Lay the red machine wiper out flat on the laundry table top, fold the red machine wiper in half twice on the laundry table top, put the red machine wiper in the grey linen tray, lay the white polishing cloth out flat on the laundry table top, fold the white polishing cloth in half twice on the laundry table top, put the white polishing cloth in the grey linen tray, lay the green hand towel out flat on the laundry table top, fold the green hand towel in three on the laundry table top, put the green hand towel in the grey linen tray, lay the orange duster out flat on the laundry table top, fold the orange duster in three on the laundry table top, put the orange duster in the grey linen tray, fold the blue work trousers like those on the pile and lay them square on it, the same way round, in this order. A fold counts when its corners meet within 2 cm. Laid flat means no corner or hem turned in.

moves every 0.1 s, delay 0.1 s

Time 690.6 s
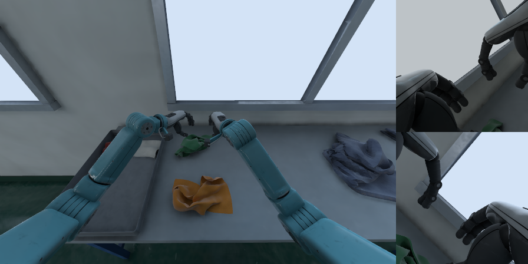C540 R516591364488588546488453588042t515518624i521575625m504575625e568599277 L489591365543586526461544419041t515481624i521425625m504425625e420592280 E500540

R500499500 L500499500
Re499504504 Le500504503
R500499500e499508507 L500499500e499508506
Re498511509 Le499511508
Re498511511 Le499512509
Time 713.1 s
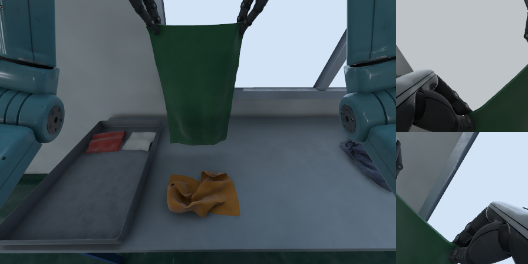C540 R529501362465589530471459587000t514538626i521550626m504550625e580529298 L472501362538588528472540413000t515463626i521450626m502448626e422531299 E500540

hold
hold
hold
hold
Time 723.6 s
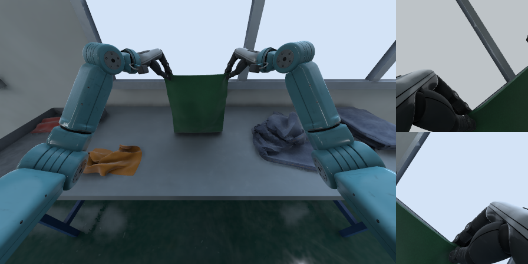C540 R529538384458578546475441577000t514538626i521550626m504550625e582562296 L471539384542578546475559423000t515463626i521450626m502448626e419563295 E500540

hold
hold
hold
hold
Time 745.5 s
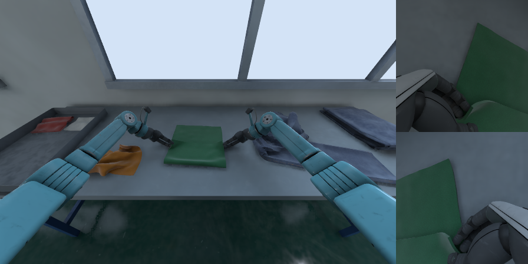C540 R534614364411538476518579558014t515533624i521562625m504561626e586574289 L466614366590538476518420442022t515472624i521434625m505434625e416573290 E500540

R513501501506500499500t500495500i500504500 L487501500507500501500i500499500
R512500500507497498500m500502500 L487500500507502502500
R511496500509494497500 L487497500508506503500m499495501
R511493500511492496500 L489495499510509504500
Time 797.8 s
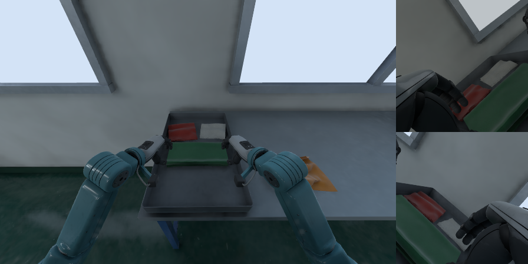C540 R527595332478590537481459589041t515519624i521575625m504575625e579609252 L470595332522590537481541411041t515481625i521425625m504425625e419609251 E500540

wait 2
B500499500
B499495500
B498487500
B497477500
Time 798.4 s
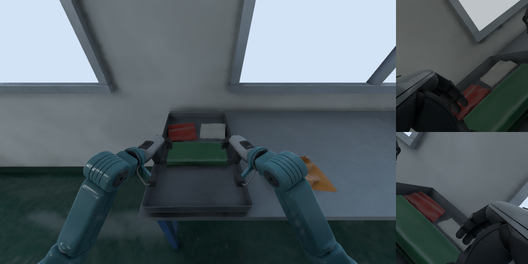C540 R527595332478590537481459589041t515519624i521575625m504575625e580609251 L470595332522590536481541411041t515481625i521425625m504425625e420609251 E500540

B496468500
B495460500
B493453500
B492446500
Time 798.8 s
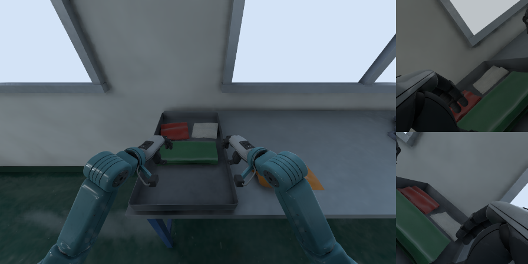C540 R527595332478590537481459589041t515519624i521575625m504575625e580609252 L470595332522590536481541411041t515481625i521425625m504425625e420609251 E500540

B492441500
B492437500
B491435500
B491434500
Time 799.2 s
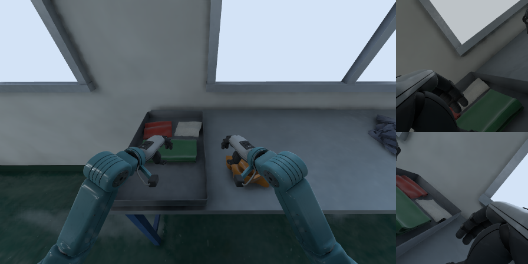C540 R527595332478590537481459589041t515519624i521575625m504575625e579609252 L470595332522590537481541411041t515481625i521425625m504425625e420609251 E500540

B491433500
R500500500499500500500 B491434500
B491437500
B492441500
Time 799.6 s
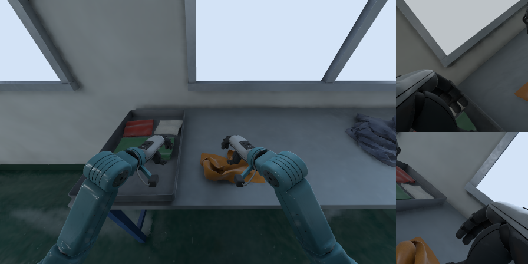C540 R527595332478591536481459589041t515519624i521575625m504575625e582609251 L470595332522591537481541411041t515481625i521425625m504425625e423609250 E500540

B493446500
B493452500
B494459500
R499500500 B496468500
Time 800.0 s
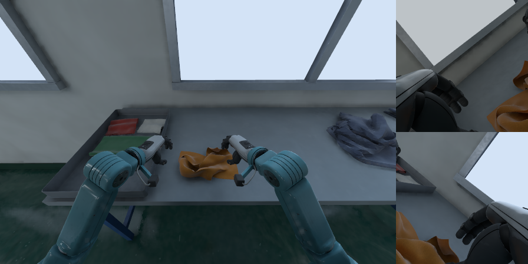C540 R527595332478591536481460589041t515519624i521575625m504575625e581609252 L470595332522591537481541411041t515481625i521425625m504425625e421609250 E500540

L499500501 B497476500
B498485500
hold
hold
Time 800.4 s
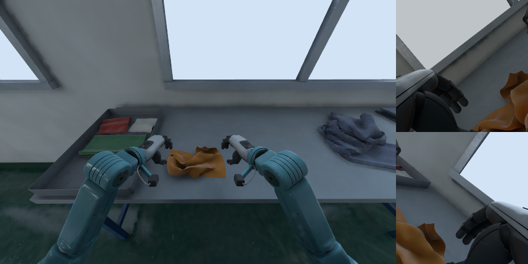C540 R527595332478590536481459589041t515519624i521575625m504575625e579609252 L470595332522591537481541411041t515481625i521425625m504425625e419609251 E500540

hold
hold
hold
hold
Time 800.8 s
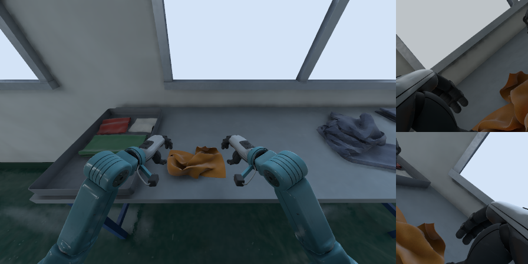C540 R527595332478591536481460589041t515519624i521575625m504575625e579609252 L470595332522590537481541411041t515481625i521425625m504425625e419609251 E500540

hold
R507500499496498503500 L516500507501499501500
R514500499492496506500 L531499514502498502500t501499500i500501500
R519499499490495507500 L539499517503498503500e523495523
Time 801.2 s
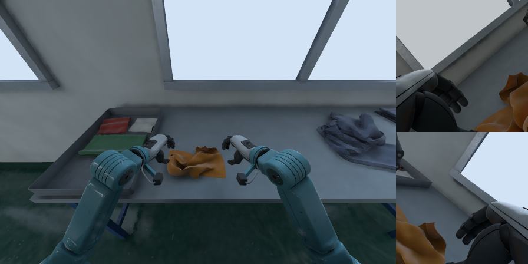C540 R530595332473591531480464591041t515519624i521575625m504575625e582608252 L476595335520590538482542411041t515481625i521425625m504425625e425609254 E500540

R519498499489495507500t501499500i500501500m500501500 L538499516503498503500i500499500e512490527
R517499498489495506500 L537498516504498502500i500501500m500501500e509486530
R518500498490495507500 L537498517503498502500t500499500i500500501m501500500e511484530
R519500497490495507500t500499500 L537499517503498502500i500502500m500501500e513482530
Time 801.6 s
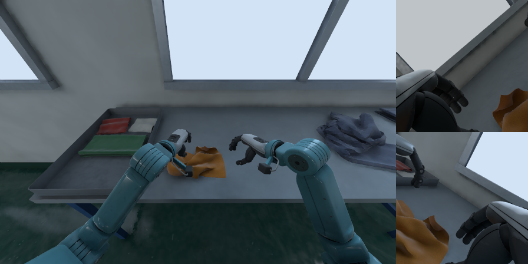C540 R536595331464592516476474594043t515518624i521576625m504576625e587606254 L490594341516589542483545412040t515480625i521426625m504426625e429606263 E500540

R518500497490495506500 L534500517503498502500t500499500i500502500m500502500e513482528
R511500499494497504500 L525506513503498502500e512489516
L517512509503498501500t500498500i500502500m500502500e510498504
L512515506502499501500i500501500
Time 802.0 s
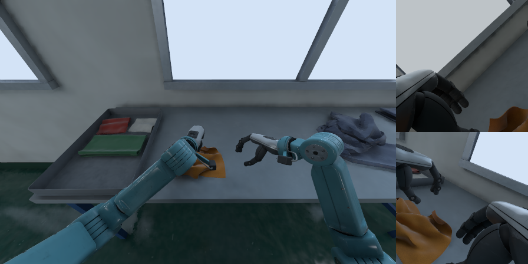C540 R542595329457590504473483595044t515518624i521576625m504576625e591603255 L503597348511588547484548414036t515479625i521428626m504428625e436599274 E500540

L511516506502499501500
L511516507502499501500i500501500m500501500
L510515506502499501500
L506509503
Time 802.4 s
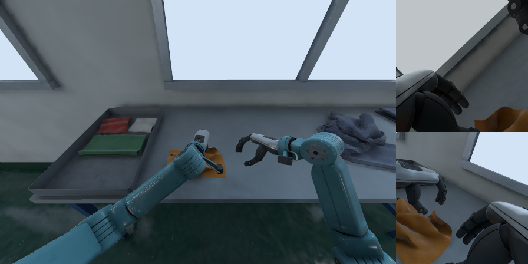C540 R542595329457590504473483595044t515518624i521576625m504576625e591603255 L507602351509587549485550414034t515478625i521429625m504429625e439600273 E500540

L502503501
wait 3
R500500499
R499500499
hold
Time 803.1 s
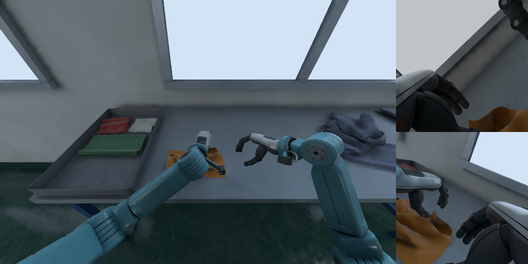C540 R542595329457590504473482595044t515518624i521576625m504576625e591603255 L508604351509586549485550415034t515478625i521429625m504429625e440600272 E500540

hold
hold
L501507504t500498500i500501500m500501500
L501513508t500493498i500504499m500502499
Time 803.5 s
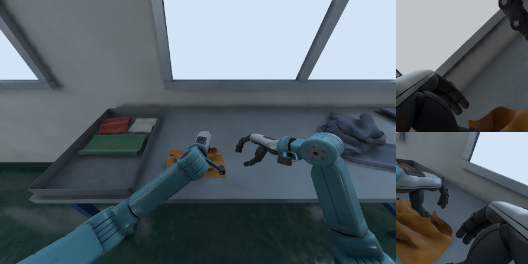C540 R541595329457590504473482595044t515518624i521576625m504576625e591603255 L508604351509586549485550415034t515478625i521429625m504429625e440600273 E500540

L502512508t500497500i500502500m500502500
L501508505t500495500i500504500m500507500
L501506503i500504500m500504500
L501506503t500496500i500505500m500505500
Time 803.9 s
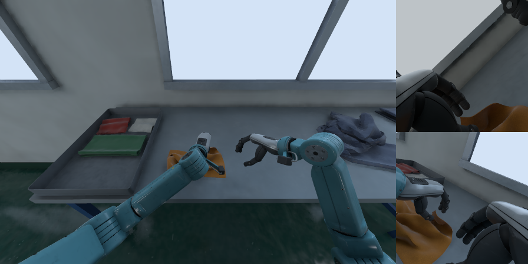C540 R541595329457590504473482595044t515518624i521576625m504576625e591603255 L508609354508587549485550415022t516472624i521434625m504435625e441601272 E500540

L501503502t499496500i500504500m500504500
Lt500499500i500501500m500500501
Lt500491497i500505498m500502499
Lt500498500i500502500m500502500
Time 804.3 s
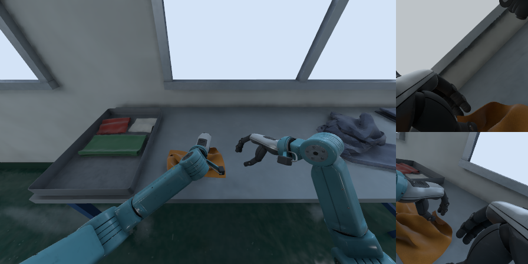C540 R541595329457590504473482595044t515518624i521576625m504576625e591603255 L509610355509586549485550415017t515469624i521437625m504437625e441601272 E500540

L499501501t500497501i500503501m500505500
hold
Lt500498500i500502500m500501500
Lt501488496i500509497m500505498
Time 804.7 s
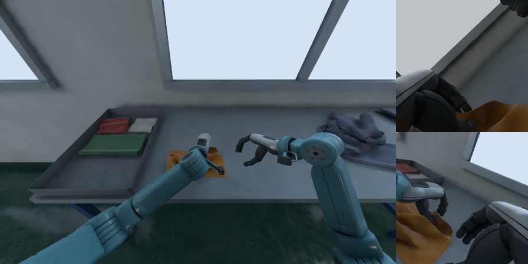C540 R541595329457590504473482595044t515518624i521576625m504576625e591603255 L508610355509587549485550415009t515465625i521441626m504442625e441601272 E500540

Lt500499500i500502500m500501500
Lt500498501i500503501m500504501
Li500502501m500503501
Lt500496500i500505500m500505500
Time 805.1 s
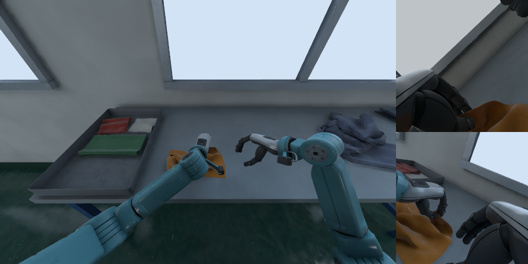C540 R541595329457590504473482595044t515518624i521576625m504576625e591603255 L508610355509587549485550415001t515461624i521445626m504445626e441601272 E500540

Lt500494500i500506499m500506500
Lt500494500i500507499m500505500
Li500507498m500506499
Lt501486495i499511496m500505497
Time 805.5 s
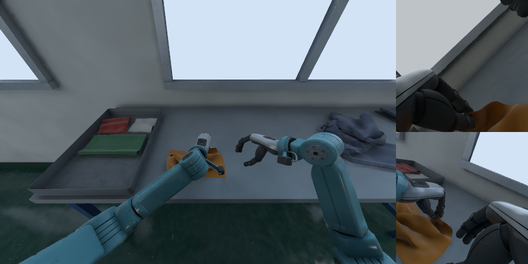C540 R541595329457590504473482595044t515518624i521576625m504576625e591603255 L508610355509587549485550415000t516461626i522448626m504450627e441601272 E500540

Lt502472489i497518492m501510495
L500494500499501499500t503463484i496522489m502513493
L500483498498503498500
L500474497497504497500m502511494
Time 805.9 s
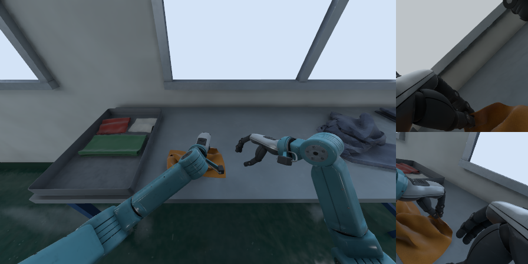C540 R541595329457590504473482595044t515518624i521576625m504576625e591603255 L508607355511587548484549414000t516457626i523449626m502454625e440600273 E500540

L500472497497504496500e494491511
R503501498497499501500 L501469496497504496500
R509504495492499504500 L502466495496505496500
R514506493488499506500t500499500i500501500m500501500 L503463493496506497500e497483517
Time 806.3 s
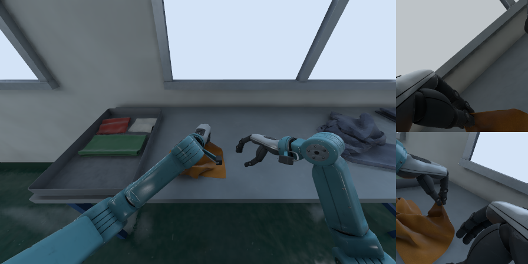C540 R543595328455589499472487595044t515518624i521576625m504576625e592603254 L509594353519588543481546413000t516457626i523449626m503453625e439596278 E500540

R516507492486500506500 L502463493496506497500e490475522
R515506491486500506500t500498500i500501500m500501500 L501463494496505497500e489473523
R514507491486500506500t500499500i500501500 L502463494495505496500e490471523
R511506493490499505500 L502471495496504497500e492475518
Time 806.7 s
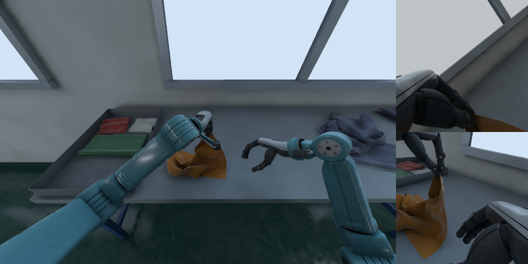C540 R548598324448584484473501596046t515516624i521577625m504577625e595602254 L510580350525590537477543413000t516457626i523449626m503453625e436588285 E500540

R506502497495499502500 L501485497
hold
R500500500
L500500501
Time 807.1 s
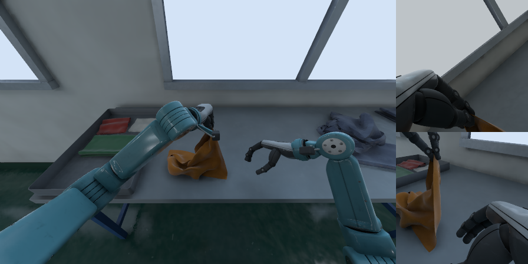C540 R550599323445581478472507596046t515516624i521577625m504577625e596601254 L511575349527590534475541412000t516457626i523449626m503453625e434582289 E500540

hold
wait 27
R499502499499507503500 L503495497
R497504498499513506500i500499500 L506490494499499500500
R495505496499516507500 L508486492
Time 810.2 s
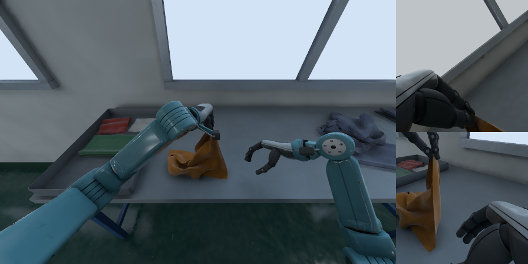C540 R550599323442579481478507597046t515516624i521577625m504577625e595604250 L511574348527590534475541412000t516457626i523449626m503453625e435581290 E500540

R494505496499516507500t500502500m500499500 L508487492499499500500
R494505496499516507500t500501500 L508488492499499500500
R495505496499516507500i500499500 L508488492499499501500
R495506495499516507500 L508488492499499501500e506485508
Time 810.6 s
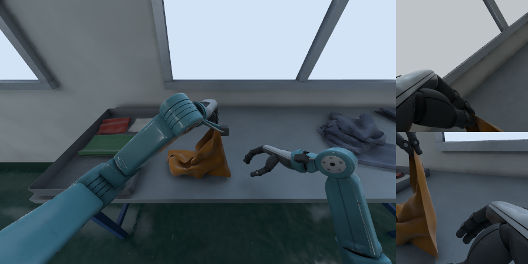C540 R547601322431572495500507600045t515517624i521577625m504577625e589609241 L515568345527591533477539411000t516457626i523449626m503453625e440578292 E500540

R495506496499516507500t500501500m500499500 L508488493498499500500e502480510
R494505498501516507500 L507488493498498500500e502481509
R493505499502516506500i500499500 L506488493e504484507
R493505499502515505500e479508477 L506489494499499500500e504485506
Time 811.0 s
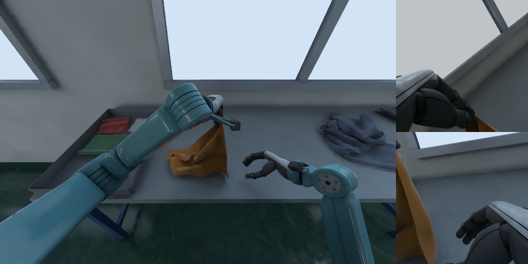C540 R545603321425566510520509598043t515518624i521576625m504576625e582613234 L517564342526591531478537410000t516457626i523449626m503453625e441572295 E500540

R493505499502515505500e486505477 L506489495499499500500e504485506
R492505499502515506500e488503477 L506489495499499500500e505484506
R492505499503515506500e486502478 L506488495499499501500e506484505
R492504499503515505500e484501479 L506488495499499501500e506484505
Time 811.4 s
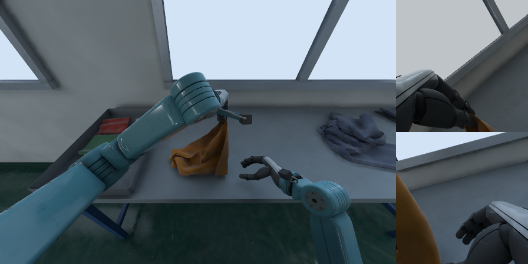C540 R542605321424559528541508591042t515518624i521575625m504576625e575615224 L520559340525592531480536409000t516457626i523449626m503453625e443566297 E500540

R492504500502514505500e483501482 L506489495499499500500e505485504
R495502500501509503500e488500489 L503493497
R498501500e495500496
R500501500500501500500e499500499
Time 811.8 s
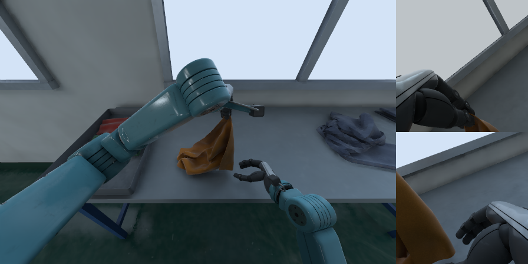C540 R539606322428553544557509582042t515518624i521575625m504576625e569615217 L522555338524592530481535408000t516457626i523449626m503453625e445560299 E500540

hold
hold
hold
hold
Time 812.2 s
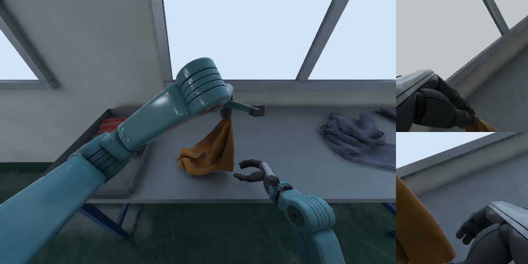C540 R539606322428553545557509582042t515518624i521575625m504576625e568615217 L522555338524592530481535408000t516457626i523449626m503453625e445560299 E500540

hold
hold
hold
hold
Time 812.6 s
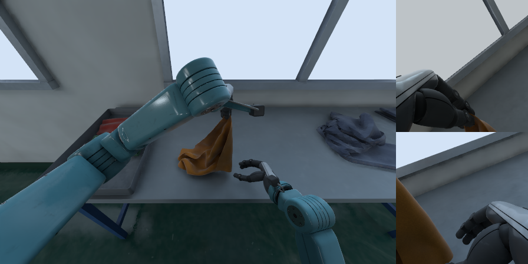C540 R539606322428553545557509582042t515518624i521575625m504576625e568615217 L522555338524592530481535408000t516457626i523449626m503453625e445560299 E500540

hold
hold
hold
hold
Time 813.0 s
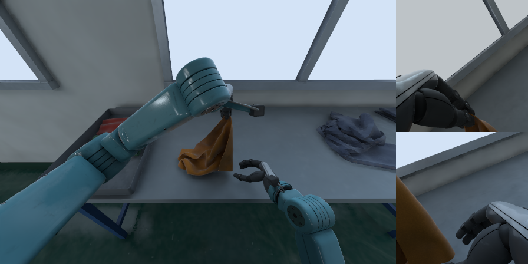C540 R539606322428553545557509582042t515518624i521575625m504576625e569615217 L522555338524592530481535408000t516457626i523449626m503453625e445560299 E500540

hold
hold
hold
hold
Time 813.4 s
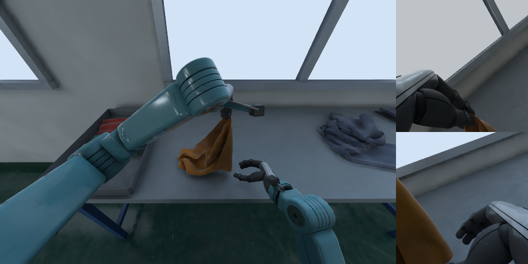C540 R539606322428553545557509582042t515518624i521575625m504576625e569615217 L522555338524592530481535408000t516457626i523449626m503453625e445560299 E500540

hold
hold
hold
hold
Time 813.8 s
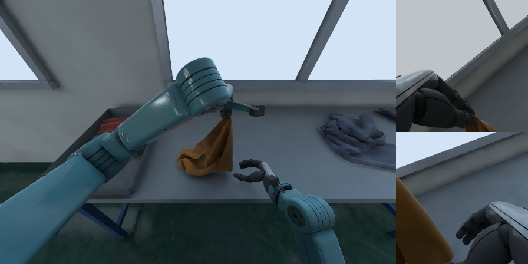C540 R539606322428553545557509582042t515518624i521575625m504576625e569615217 L522555338524592530481535408000t516457626i523449626m503453625e445560299 E500540

hold
R500499501500501500500e503500501 L499500505498492500500e504490502
R501498502501502500500i500501500e505500501 L498499511497485500500e508480504
R503498502501502500500e506500501 L499498514497482500500e511476504
R503499501500502500500m500501500e507499501 L498499514497481500500e512476503
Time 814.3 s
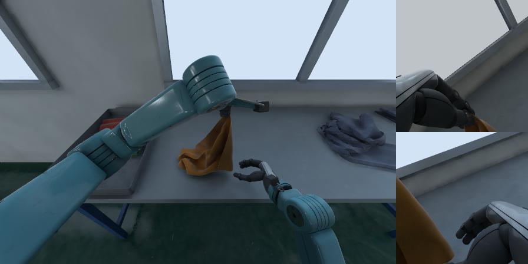C540 R539606322429553546558508581043t515518624i521575625m504576625e570615217 L521555340521593530491533406000t516457626i523449626m503453625e446556300 E500540

R503499502500502500500e507499501 L497499514497481500500e513476501
R503499502501502499500t500499500i500501500e506499501 L498498514497481500500e515476500
R502499502501503499500e506499501 L498498514498482500500e516476499
R502498502m500501500e506499502 L498498514498482500500e517477498
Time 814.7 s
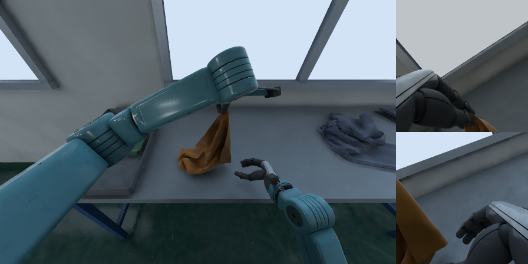C540 R541605323431553549561507579044t515518624i521576625m504576625e573615218 L520554347512595530520528406000t517457625i523448626m504453625e453544300 E500540

R502498502501502500500e506499502 L497498514497481500500e519478496
R503499502501503500500t500499500i500501500e507499502 L497499514497481500500e521479495
R503499502500503499500e507499502 L497499514497482500500e522480493
R502498502500502499500t500499500e505499503 L497498514497482500500e525480490
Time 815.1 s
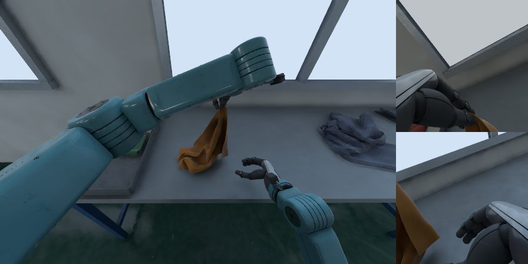C540 R542605324433553552564506577045t515517624i521577625m504577625e576614219 L519554353504596528545524414000t517456625i523448626m504453625e462535298 E500540

R502498502501502500500e501500502 L498498514498482500500e529481487
R502499502501502500500e499501501 L498499513498483500500e531483485
R502499501 L498499508499489500500
hold
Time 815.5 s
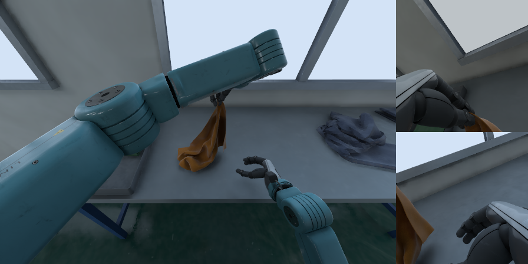C540 R543604325434553554566505575046t515516624i521577625m504577625e576614219 L518554358497597525563521425000t517456625i523448626m504454625e471529294 E500540

hold
hold
hold
hold
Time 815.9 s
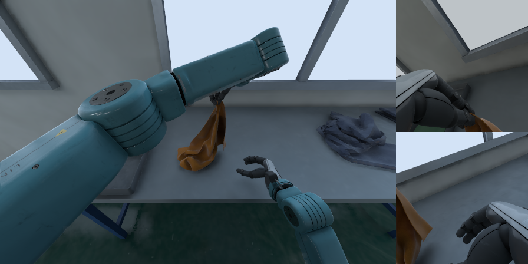C540 R543604325435553554566505575046t515516624i521577625m504577625e576614219 L517553358497597525566521427000t517456625i523448626m504454625e473528293 E500540

hold
hold
hold
hold
